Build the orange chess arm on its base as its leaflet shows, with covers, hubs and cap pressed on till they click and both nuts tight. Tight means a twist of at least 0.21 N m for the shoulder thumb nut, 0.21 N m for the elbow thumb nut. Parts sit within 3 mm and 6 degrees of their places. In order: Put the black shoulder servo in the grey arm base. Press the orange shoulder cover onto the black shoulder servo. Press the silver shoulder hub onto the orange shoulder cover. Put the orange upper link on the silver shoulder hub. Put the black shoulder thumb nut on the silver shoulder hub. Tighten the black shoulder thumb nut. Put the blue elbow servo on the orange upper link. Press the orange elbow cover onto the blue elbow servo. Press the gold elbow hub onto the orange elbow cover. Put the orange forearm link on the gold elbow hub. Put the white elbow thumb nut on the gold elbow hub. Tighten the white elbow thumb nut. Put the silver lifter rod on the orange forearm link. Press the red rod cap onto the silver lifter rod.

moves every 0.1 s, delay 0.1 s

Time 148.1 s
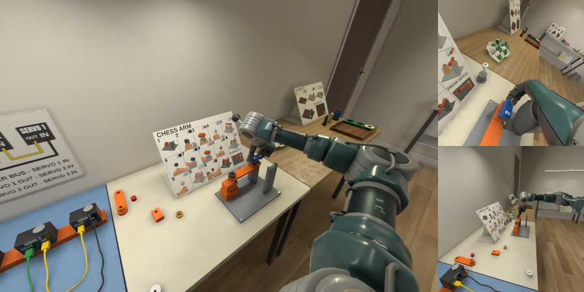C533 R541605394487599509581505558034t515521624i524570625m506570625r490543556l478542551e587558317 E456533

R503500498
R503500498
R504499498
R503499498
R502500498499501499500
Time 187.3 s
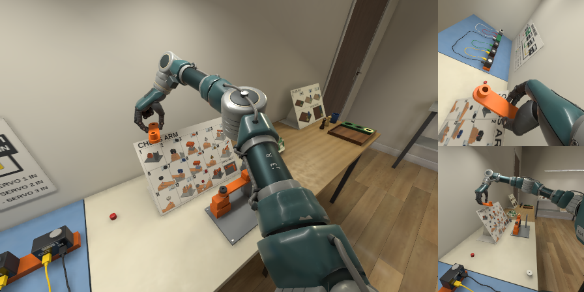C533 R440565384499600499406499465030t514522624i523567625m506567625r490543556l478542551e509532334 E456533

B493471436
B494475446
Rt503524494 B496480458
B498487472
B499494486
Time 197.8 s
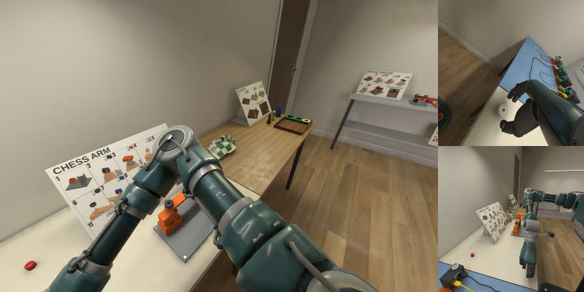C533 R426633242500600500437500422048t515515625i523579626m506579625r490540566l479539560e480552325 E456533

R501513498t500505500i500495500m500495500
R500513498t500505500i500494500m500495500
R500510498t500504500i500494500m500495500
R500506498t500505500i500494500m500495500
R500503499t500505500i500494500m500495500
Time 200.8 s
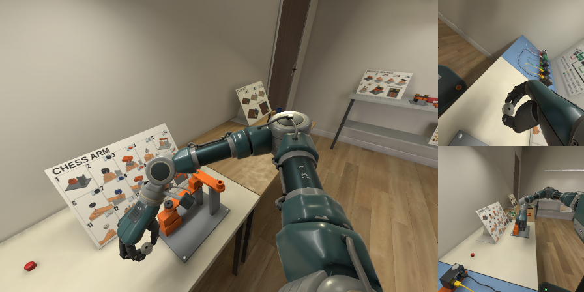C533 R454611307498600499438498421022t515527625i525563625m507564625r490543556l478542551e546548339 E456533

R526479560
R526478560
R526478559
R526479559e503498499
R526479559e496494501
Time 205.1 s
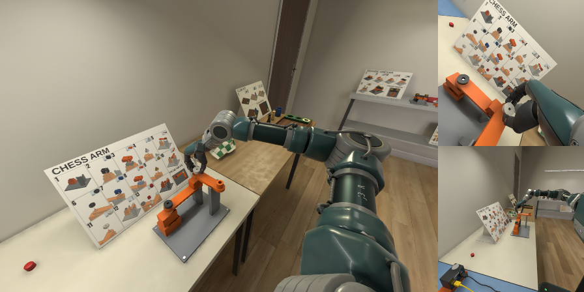C533 R480598366500600500416500555022t515527624i524564626m506564625r490543556l478542551e578553325 E456533

R499500499500549500500
R500499499500551500500
R499499499500553499500e461481519
R499499498500553499500
R500499498500553499500
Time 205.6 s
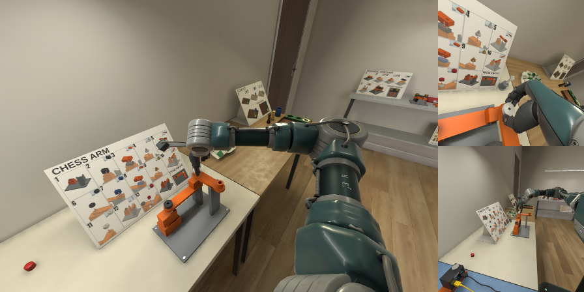C533 R480598367500600499490501600022t515527624i524564626m506564625r490543556l478542551e566546332 E456533

R500500498500553499500e451488514
R500500499500553499500
R500499498499553499500e455484506
R500500498499553499500e457480502
R500499498499553499500e461480499
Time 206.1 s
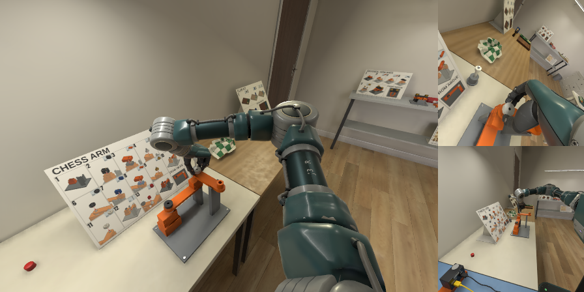C533 R480598366500600500581501558022t515527624i524564626m506564625r490543556l478542551e538537338 E456533

R500499498499553500500e466488499
R499499499499549500500e472491498
R499499499500531500500
R499499498500512500500
Rt503514496m500494498
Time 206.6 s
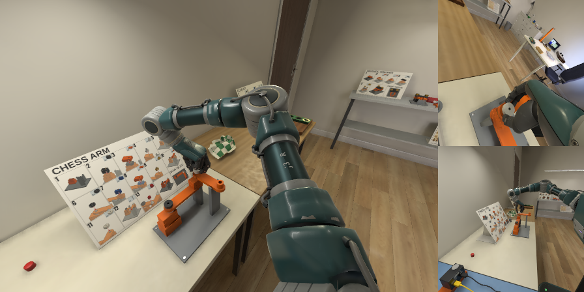C533 R480598366500600499599500489022t515527624i524564626m506564625r490543556l478542551e527532337 E456533

R500499498t503512498i499493498m500495499
Rt502509498i499494498m500496499
R500499499500498500500t500503499i500498499m500499499
R500499499500493500500t499500500i500501500m500500499
R500499498500475500500t500499500i500501500m500501500e508494498
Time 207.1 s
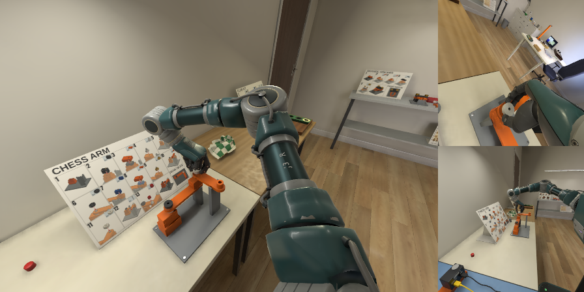C533 R480598366500600499599500488023t515526625i524564626m506565625r490543556l478542551e527533337 E456533

R500499498500456500500t500499500i500502500m500502500
R501499498500446500500t500498500i500502500m500503500
R500499499500444500500t499496500i499504500m500505500e535496496
R500499499500444500500t499497500m500503500
R499499498500444500500t500499500i500503500r500498503l500499501e549513495
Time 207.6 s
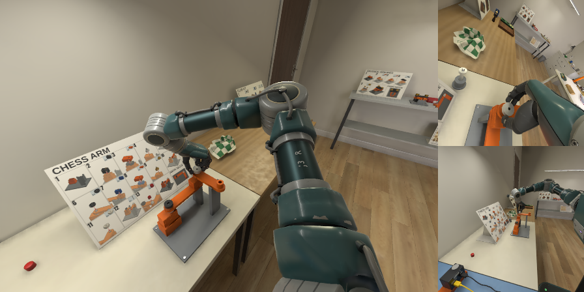C533 R480598366500600499581501558030t515523625i524568626m506568625r490543556l478542551e538530336 E456533

R500500497500445500500t500501500l501498505e554530495
R500500498500445501500r500498507l500499504
R501500499500445501500i500500499r500500504l500499503
R500499499501445501500r500500503l500500502
R500499499501447501500t500501500r500500502
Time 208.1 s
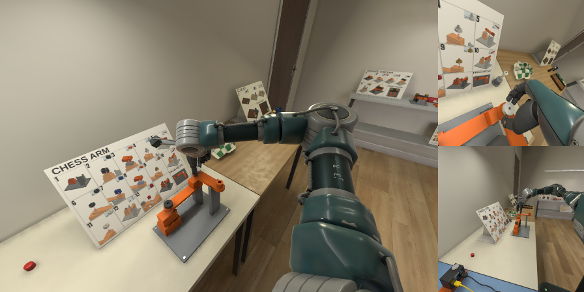C533 R480598366501600499494501600033t515523625i524571626m506570625r490541562l478540555e564541332 E456533

R500499499500450501500r500500502l501500502
R501499499500453501500r500500502
R501500500499456501500r500500502l500500502
R500500500499457501500
R500500500499458501500r500499501
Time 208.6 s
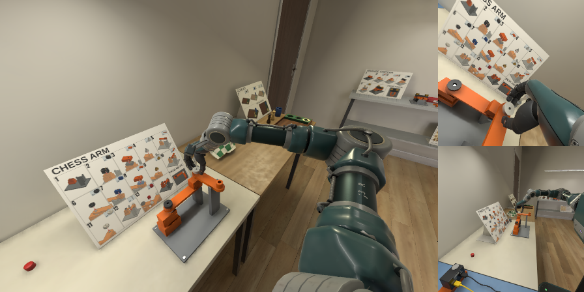C533 R480598366501600500418501557032t515523625i524571625m506570625r490541565l479540558e577551325 E456533

R500499499500458501500l501499501
R500499499500455500500
R500499499500450500500
R499499499500447500500
R499499498500445500500
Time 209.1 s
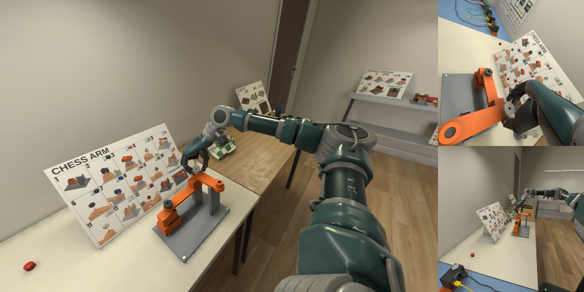C533 R480598366500600500402500479032t515523625i524571625m506570625r490540566l479539560e570549330 E456533

R499499498500444500500
R500500498499444500500
R500500498499444499500e444492514
R501500498500444499500
R500498499501444499500e451493506
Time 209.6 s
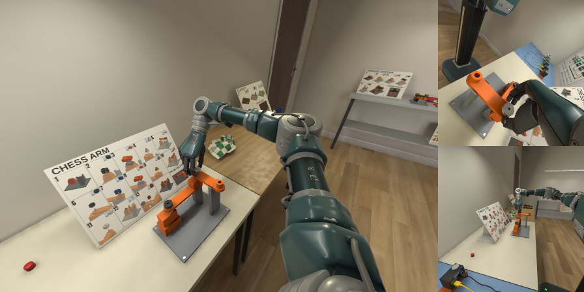C533 R480598366498600499465498406032t515523625i524571625m506570625r490540566l479539560e546547338 E456533

R501500499501445499500e458490502
R501499499501454499500e467482499
R502498499501475498500
R502498499501492498500
R501500499500499499500
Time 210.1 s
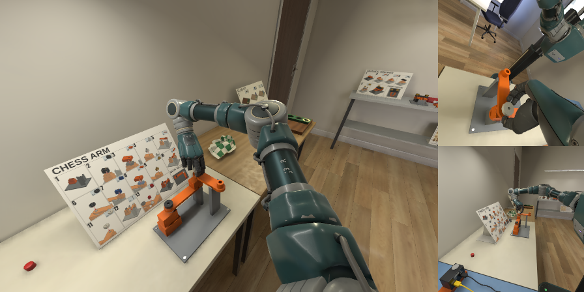C533 R480598366499600499545499410032t515523625i524571625m506570625r490540566l479539560e529541340 E456533

hold
hold
hold
R500499498501502500500t500503499m500499500
R500500498501504500500t500506499i500496500m500495500
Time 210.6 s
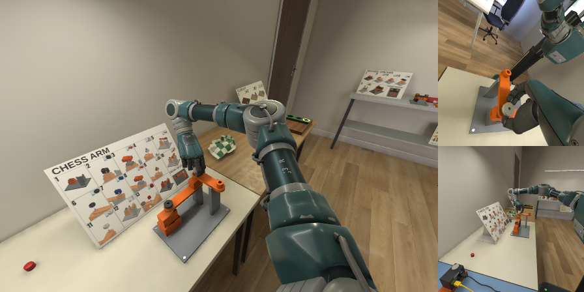C533 R480598366499600498545499411032t515523625i524571625m506570625r490540566l479539560e529541339 E456533

R500500498500504500500t500505500
R500500498500505500500t500499500i500496500m500495500
R500499498500509500500i500496500m499500500
R500500498500516500500i500496500m500501500e505500500
R500500499501531500500t500503499i500501500m500498499
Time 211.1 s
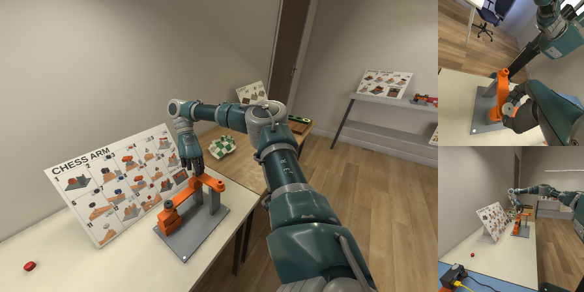C533 R480598366500600499533499406026t515525624i524566625m506566625r490540566l479539560e531541339 E456533

R500499499501545500500t501509499i500499500m500495499r500500498l500501499
R501499499500552501500t502512498i499497499m500494498r500500497l500500497e540504496
R501499498500554501500t502512497i499494498m500494498r500500497l501500497
R501499498500554500500t502512497i499493498r500500497l501500497
R500499498500554500500m500493498r500500497
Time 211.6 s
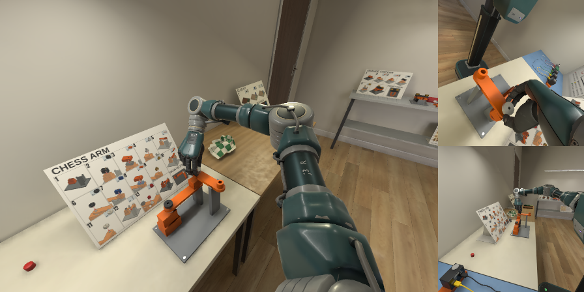C533 R480598366500600500461500408023t514528624i524566625m506565625r490540563l479539557e546542338 E456533

R500499498500554501500t503512497r500500497l500500498
R500499498501553501500r500500497l500500498
R500499498501551501500
R499499498501548501500r500501497l500501498
R499499498501546501500
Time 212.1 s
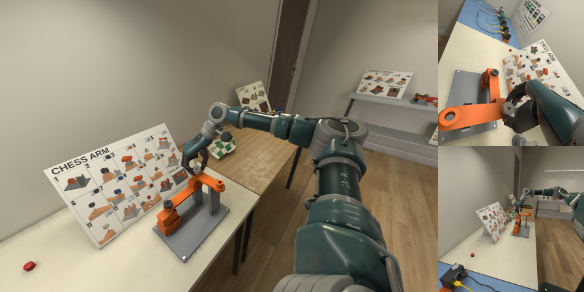C533 R480598366501600499402500479022t514528624i524566625m507564625r490540559l479539554e570547330 E456533

R500499498501544500500
R499499498501543500500r499501499l500501499
R499499498501543500500
R499499498501543500500
R499499498501545500500r500502499l500501499
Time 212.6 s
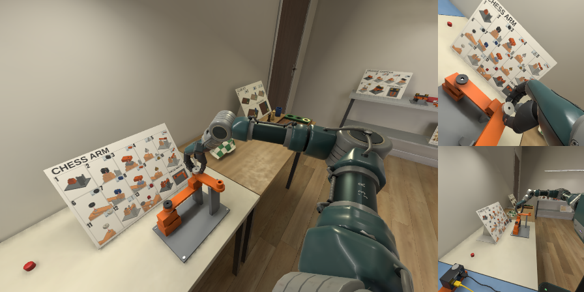C533 R480598366500600499417501556022t515527624i524566625m507564625r490541557l478541552e577551325 E456533

R499499498501548500500
R499499498500551500500
R499499498500553499500
R499499499501554499500
R499500499501554499500e452481516
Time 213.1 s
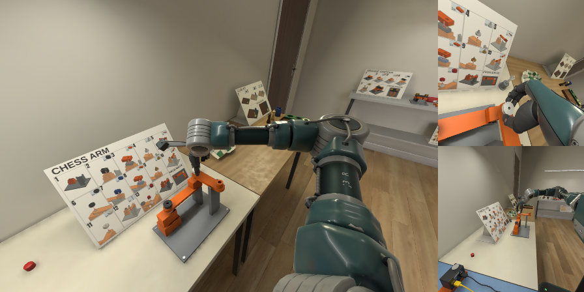C533 R480598366499600498500502600022t515527624i524566625m507564625r490543556l478542551e560543334 E456533

R500499498500553499500
R500499498500553498500e451487510
R500500499500554498500
R500499499500554499500e457490504
R500499498499554499500e462488501
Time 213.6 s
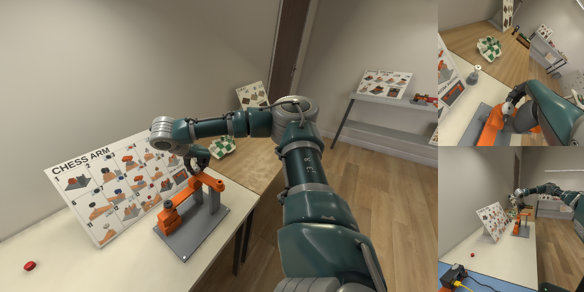C533 R480598366499600499583501556022t514527624i524566625m507564625r490543556l478542551e538537338 E456533

R500499499500553499500t504513497e467492500
R500499499500540499500
R500499499500520499500
hold
R500499498500500500500
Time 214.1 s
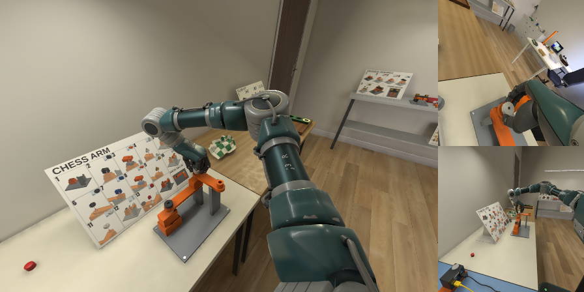C533 R480598366500600499600500495022t515527624i524566625m507564625r490543556l478542551e529535338 E456533

hold
Rt502512497m499495498
R500499499500499500500t501506499i499497499m500497499
R500499499500497500500t500499500i500501500m501500500
R500499498500483500500m500501500e506494498
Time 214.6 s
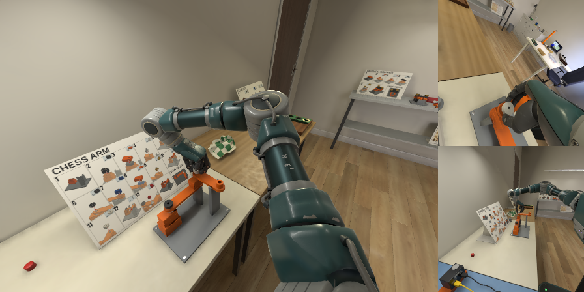C533 R480598366500600499600500496023t515527624i524566625m506564625r490543556l478542551e529535338 E456533

R501499498500462500500t500499500i500502500m500502500
R501499498500449500500t500498500i500502500m500503500
R500499499500445500500t500497500i500503500m500503500e534497496
R500499499500444500500t500498500i500501500
R499499498500444500500
